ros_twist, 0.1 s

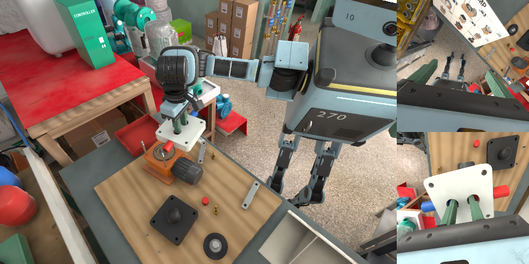R 349 -555 281, 1 0 -100, 98 -20 1, 28. L 432 -21 480, 0 0 -100, 0 -100 0, 110. Base. Camera 782 -348 772, -64 -22 -74, -28 96 -3

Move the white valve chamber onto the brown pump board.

right_twist: {linear: {x: 0.005, y: 0.030, z: 0.012}, angular: {x: 0.00, y: 0.00, z: 0.00}}
right_gripper: {position: 0.000}
left_twist: {linear: {x: 0.000, y: 0.000, z: 0.000}, angular: {x: 0.00, y: 0.00, z: 0.00}}
left_gripper: {position: 0.110}
cmd_vel: {linear: {x: 0.000, y: 0.000}, angular: {z: 0.00}}
